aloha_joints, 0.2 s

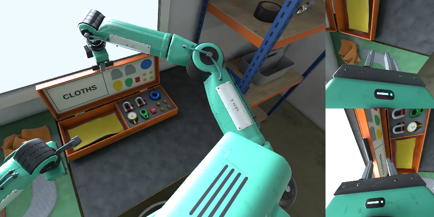R joints 115 2 -102 53 -77 85 -42, 750 25 327, 29 1 -96, -96 -3 -29, 41. L joints 87 67 -75 134 82 -93 -22, 467 283 175, 29 1 -96, -96 -3 -29, 30. Torso joints 556. Base. Camera 108 103 842, 51 -32 -80, -47 -88 6
[1.523, 1.171, -1.314, 2.345, 1.424, -1.622, -0.386, 0.27, 2.002, 0.040, -1.776, 0.932, -1.338, 1.489, -0.731, 0.37, 0.556, 0.000, 0.000, 0.000]

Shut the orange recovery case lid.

[1.525, 1.191, -1.309, 2.361, 1.429, -1.618, -0.388, 0.27, 2.013, 0.040, -1.774, 0.953, -1.338, 1.491, -0.714, 0.37, 0.556, 0.024, -0.016, 0.000]
